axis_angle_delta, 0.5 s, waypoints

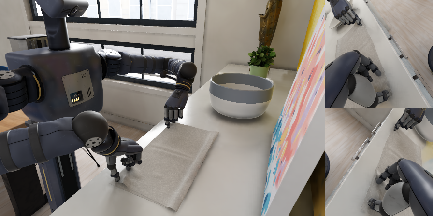R 433 -162 16, 0 2 -100, 0 100 2, 20, tips 15 22 124, 15 71 126, 6 43 73, -10 40 64, -21 39 57. L 424 165 16, 0 -3 -100, 0 100 -3, 19, tips 15 -23 124, 15 -71 125, 7 -43 73, -10 -40 65, -22 -40 56. Camera 757 -540 428, -43 81 -41, 88 47 1

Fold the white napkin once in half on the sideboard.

right position: 0.0 -0.7 0.0; rotation: 0.16 0.98 0.07 0.1; gripper: 2.7; thumb: 0.0 -0.6 0.0; index: -0.1 0.0 0.0; middle: 0.0 0.0 0.2; ring: 0.0 -0.1 0.1; little: 0.0 0.0 0.1
left position: 0.1 0.8 0.0; rotation: 0.11 0.99 0.00 0.1; gripper: 2.4; thumb: 0.0 0.3 0.0; index: 0.0 -0.1 0.0; middle: -0.1 0.1 0.1; ring: 0.0 0.0 0.1; little: 0.0 0.0 0.3
